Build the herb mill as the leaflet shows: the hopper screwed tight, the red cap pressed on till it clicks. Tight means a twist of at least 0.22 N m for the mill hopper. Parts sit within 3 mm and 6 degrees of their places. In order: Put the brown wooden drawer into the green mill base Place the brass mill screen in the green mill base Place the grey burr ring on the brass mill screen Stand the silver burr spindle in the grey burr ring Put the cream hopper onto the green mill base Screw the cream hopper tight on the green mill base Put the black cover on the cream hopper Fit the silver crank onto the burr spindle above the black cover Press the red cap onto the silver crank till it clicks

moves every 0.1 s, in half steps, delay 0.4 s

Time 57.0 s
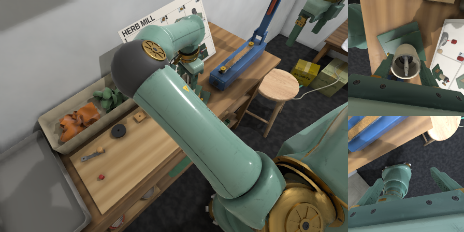C560 R601602383499600500588501548110e673557379 L503631364500600500462500592057e481552300

L503500501500614500500
L503500501500614500500
L503500501498614501500
L503500501498614501500
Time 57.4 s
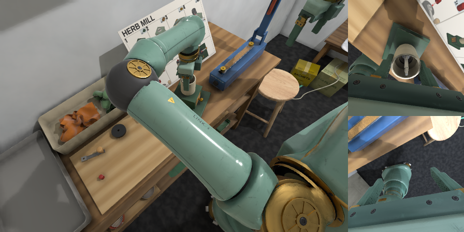C560 R601602383498600500588502548110e673557379 L503631365500600500553500585057e476561299

L503500501498614501500
L503500501498614501500
L503500501498614501500
L501500502498612501500
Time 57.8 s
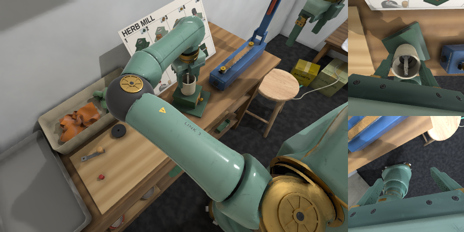C560 R601602383499600500588501548110e673557379 L504631365500600500599500516057e473568299

L501500502498614501500
L501500502500614500500
L501500502500614500500
L501500502500614500500
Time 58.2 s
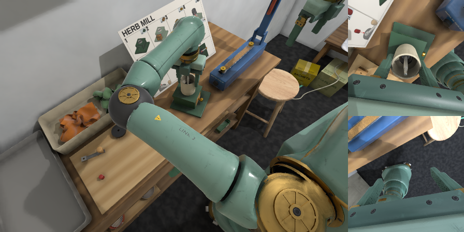C560 R601602383499600500588501548110e673557379 L505632365500600500583500445057e472576299

L501500502500614500500
L502500503500614500500
L502500503500614500500
L501500502500614500500
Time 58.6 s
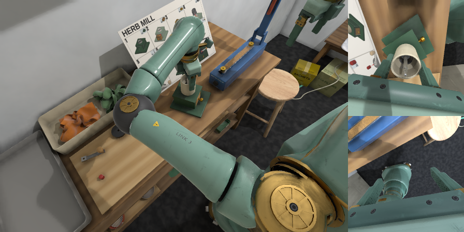C560 R601602383498600500588502548110e673557379 L505632364500600500514500401057e472583300

L501500502500614500500
L501500502500614500500
L501500502500612500500
L501500502500614500500
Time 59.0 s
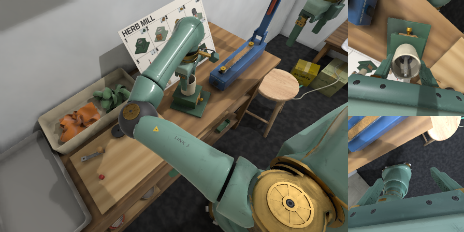C560 R601602383499600500588501548110e673556379 L504632364500600500434500425057e473590300

L501500502500614500500
L501500502500614500500
L501500502500614500500
L501500502500606500514
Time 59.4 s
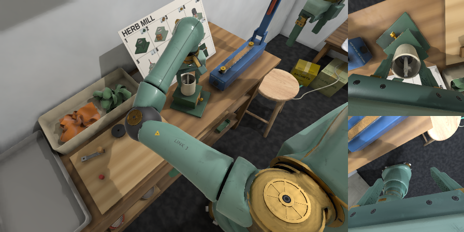C560 R601602383499600500588501548110e673556379 L504632363500600500400500499057e475596301

L501500502500566500513
L503502501500524500500
hold
L499498498500492500500
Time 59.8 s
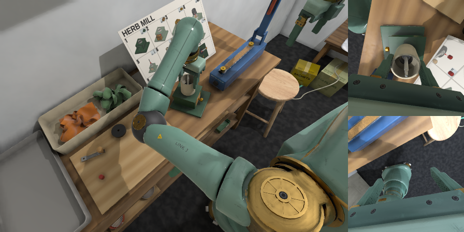C560 R601602383499600500588502548110e673556379 L503632364500600500441500580072e477602302

L499498498500456500500
L500498500500416500500
L502498499500398500500
L501498497500396500500
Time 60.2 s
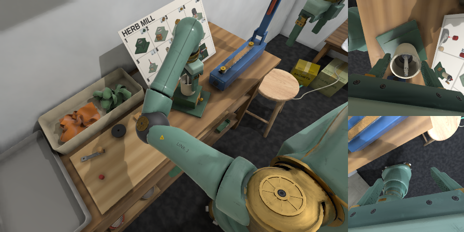C560 R601602383499600500588502548110e673556379 L503632365500600500449500586070e478603303

L499498498500396500500
L500498500500396500500
L500498500501396502500
L502498499501394502500
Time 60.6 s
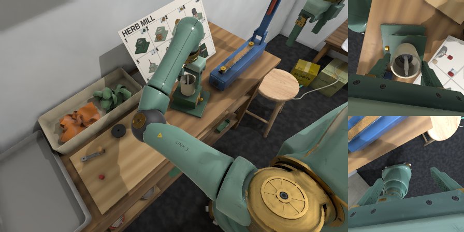C560 R601602383499600500588502548110e673556379 L503632364500600500409500540070e475596302

L502498499502394499500
L499498498502396499500
L499498498500396500500
L501498497500396500500
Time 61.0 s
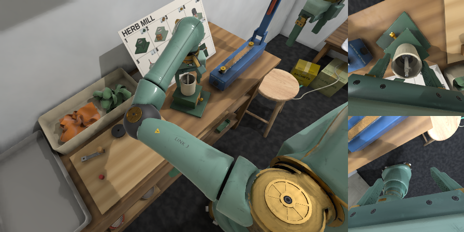C560 R601602383499600500588502548110e673556379 L504632364499600500407499463070e473589301

L502498499500396500500
L502498499500396500500
L502498499500396500500
L502500499500396500500
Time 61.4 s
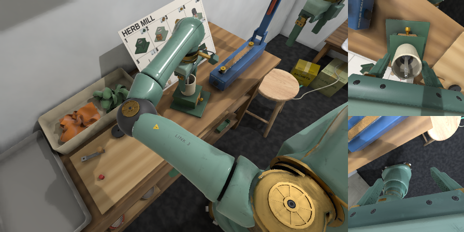C560 R601602383499600500588501548110e673556379 L505632364500600500462500408070e472582300

L500500500500396500500
L499498498500404500460
L499498498500440500460
L500498500500480500460
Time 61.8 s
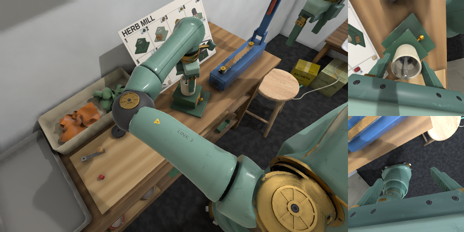C560 R601602383499600500588502548110e673556379 L505632365499600500548500412070e473575300

L500498500500498500490
L500498500500500500490
L500498500500500500490
hold
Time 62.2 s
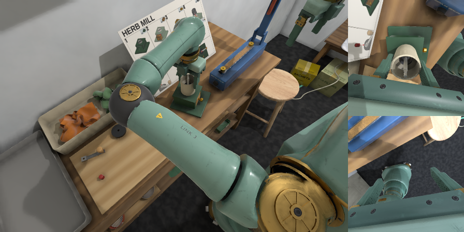C560 R601602383499600500588502548110e673556379 L505632365499600500582500443058e473572300

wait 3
L499498498500544500500
L499496498500588500500
L499496498500604500500
L499496498500606500500
L499496498500606500500
L499496498500606500500
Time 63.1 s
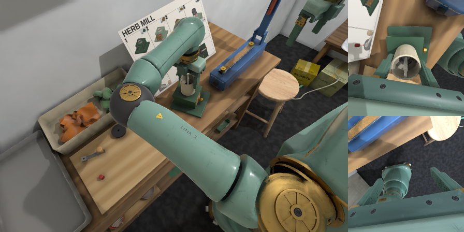C560 R601602383498600500588502548110e673557379 L505632365499600500567500426058e473574300

L500496500500604500500
L500496500500604500500
L498496501500606500500
L498496501498606501500
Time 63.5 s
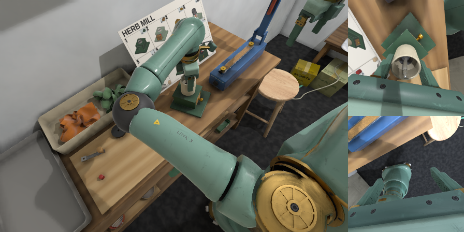C560 R601602383498600500588502548110e673556379 L505632364499600500495500400058e472581300

L500496500498606501500
L501496502498606501500e508534507
L501496502498604501500
L501496502498604501500
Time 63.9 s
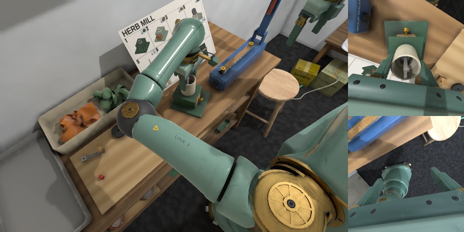C560 R601602383498600500588502548110e673556379 L504632363500600501425500434058e472588300

L501496502498606501500
L501496502498606501500
L503496501500606500500
L504496503500598500514e517532509
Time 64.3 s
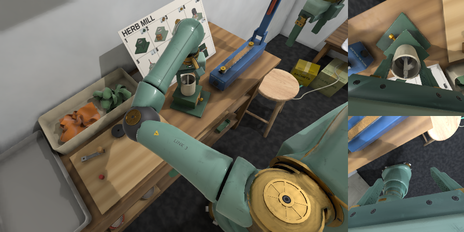C560 R601602383499600500588501548110e673557379 L503633363500600500400500507058e474595301

L504496503500562500512
L503500501
hold
L499500498500492500500
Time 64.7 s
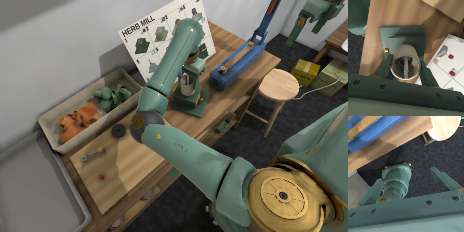C560 R601602383499600500588501548110e673557379 L503632364500600500441500581072e476602302

L501498497500456500500
L502498499501416502500
L500498500501398502500
L499498498500396500500
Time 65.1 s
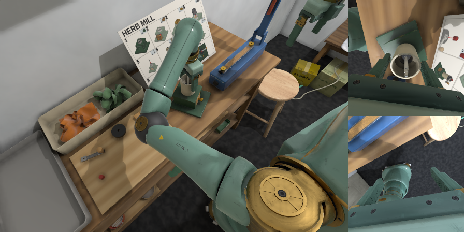C560 R601602383499600500588502548110e673557379 L503633364500600500449500586070e477603302

L501498497502396499500
L502498499502396499500e493474495
L502498499500396500500
L500498500500396500500
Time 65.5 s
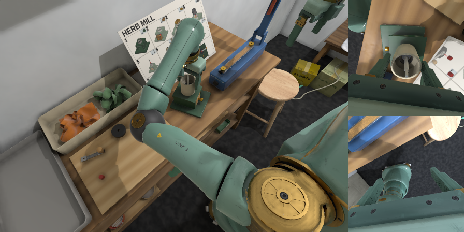C560 R601602383499600500588502548110e673557379 L503632364499600500409500541070e474596301

L499498498500394500500
L499498498500394500500
L502498499500396500500
L502498499501396502500
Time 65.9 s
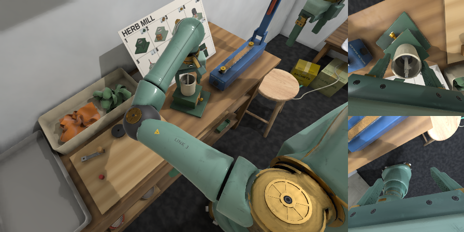C560 R601602383499600500588502548110e673556379 L504632364500600500411500454070e473589300

L499498498501396502500
L499498498502396499500
L502498499502396499500
L502498499500396500500
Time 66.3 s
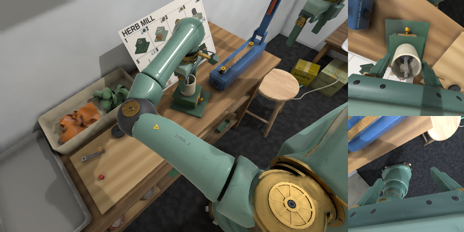C560 R601602383499600500588502548110e673556379 L505632364499600500471500404070e472582300

L502498499500396500500
L500498500500404500460
L499498498500440500460
L501498497500478500460
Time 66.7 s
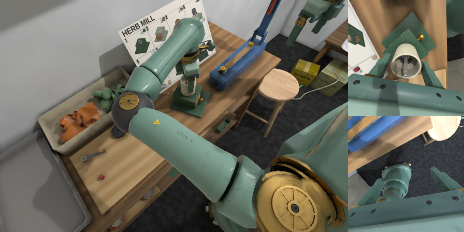C560 R601602383499600500588501548110e673556379 L505632365499600500539500408070e472576299

L499498498500496500490
L499498498500502500490
L499498498500502500490
hold
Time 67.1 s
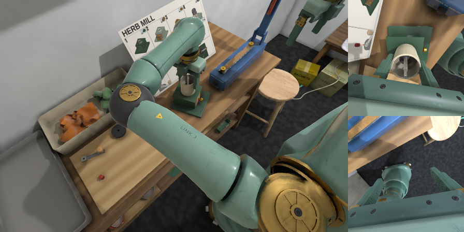C560 R601602383498600500588502548110e673556379 L505632365499600499582500443058e473572299

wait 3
L500498500500542500500
L500498500500584500500
L499498498500600500500
L499498498500602500500
L500498500500602500500
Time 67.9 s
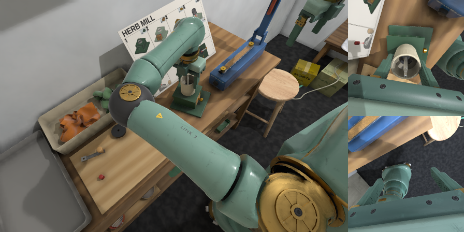C560 R601602383498600500588502548110e673556379 L505632365499600499580500440058e473573299

L500498500500602500500
L500498500500600500500
L500498500498600501500
L500500500498600501500
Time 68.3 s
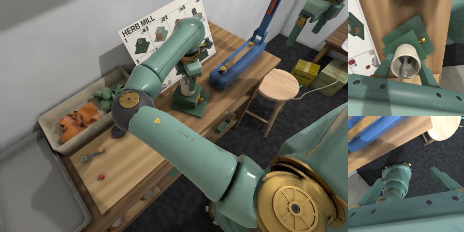C560 R601602383498600500588502548110e673556379 L505632364499600500508500400058e472579299

L500500500498600501500
L500498500498602501500
L498498501498602501500
L499498503498600501500e509534509
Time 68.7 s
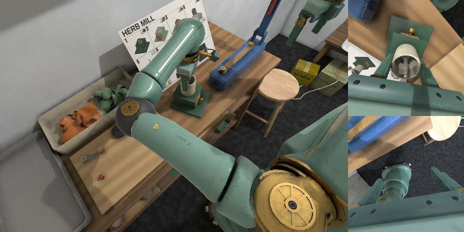C560 R601602383498600500588502548110e673556379 L504633363499600501437500422058e472586300

L499498503498596501500
L499498503498570501500
L501498502498542501500
L501498502498528501500
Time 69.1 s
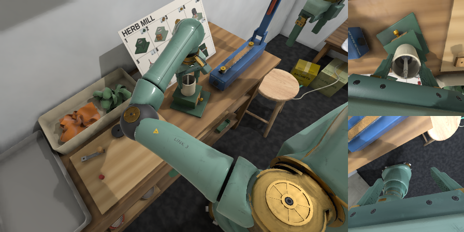C560 R601602383498600500588502548110e673557379 L504633363500600501402500478058e473593300

L501498502498526501500
L501498502498526501500
L501498502500526500500
L501498502500526500500
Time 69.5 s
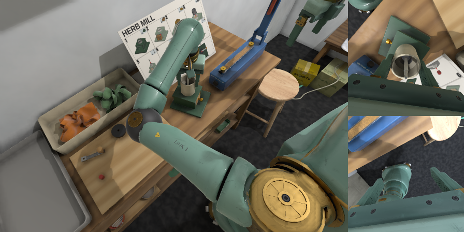C560 R601602383498600500588502548110e673557379 L503633363500600500403500524058e474596301

L501498502500526500500
L501498502500526500500
L501498502500528500500
L501498502500528500500
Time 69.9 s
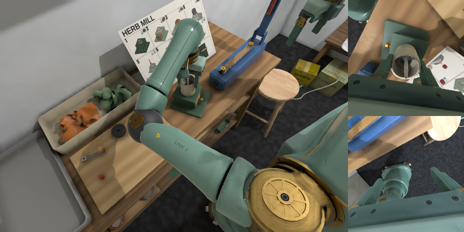C560 R601602383499600500588502548110e673557379 L503633364500600500410500543058e475598301

L501498502500526500500
L501498502500526500500
L501498502500526500500
L500500500500498500500
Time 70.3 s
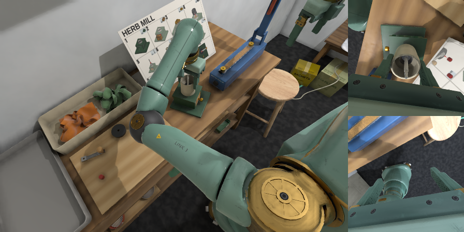C560 R601602383499600500588502548110e673557379 L503633364500600500420500560058e475599301

hold
hold
hold
hold
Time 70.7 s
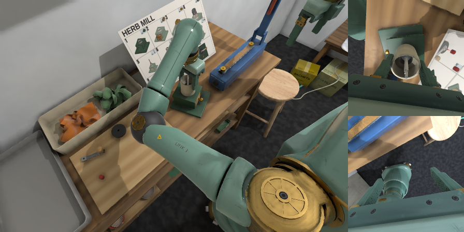C560 R601602383498600500588502548110e673557379 L503633364500600500430500571058e476600301

hold
L500498500500498500516
hold
hold
L502500499
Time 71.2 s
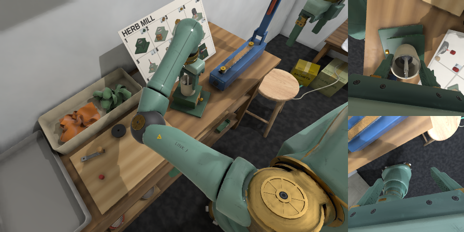C560 R601602383498600500588502548110e673557379 L503633364500600500428500569058e475600301

L502496499
L502480499
L499460498
L493444495500496500500
L483440491500490500500
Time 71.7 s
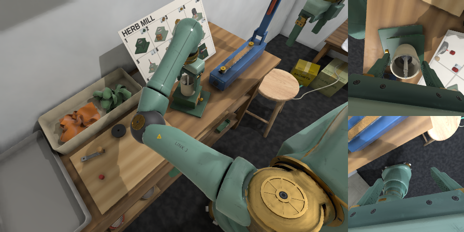C560 R601602383498600500588502548110e673557379 L503633364500600500427500569074e475600301

L460460477500478500500e473454469
L436486463500466500510e462472448
L422510454500458500500e460496437
L418526452499456498500
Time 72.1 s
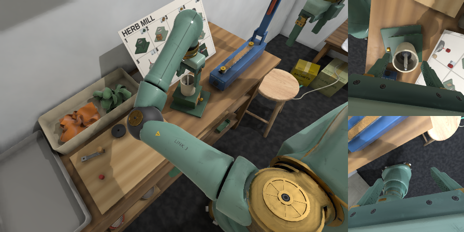C560 R601602383498600500588502548110e673557379 L501622363500600500425500566074e473591301

L415532451500456500500
L415534451500456500500
L415534451500456500500
L415532451500456500500
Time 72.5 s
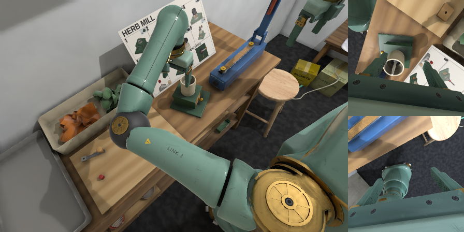C560 R601602383498600500588502548110e673557379 L488622355500600500411500545084e465588288

L416532453498456501500
L417536455498456501500
L419536454501456502500
L417534450501456502500
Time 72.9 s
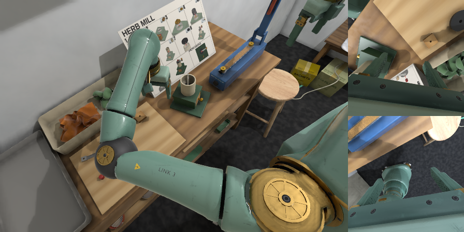C560 R601602383498600500588502548110e673557379 L469630345501600501401501513084e460592274

L416534453500456500500
L418534459500458500500
L430530466501466502500
L447526470501474502500
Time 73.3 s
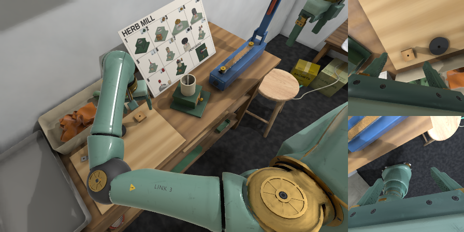C560 R601602383498600500588502548110e673557379 L451638335500600501402501479084e459595263

L470520483501484502500
L489518492499492503500
L497510499
L500502500500500500500
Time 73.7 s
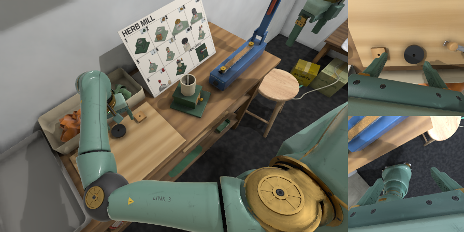C560 R601602383498600500588502548110e673557379 L433646325501600501413501450084e459596259

hold
hold
L503510501500500500490
L504522503
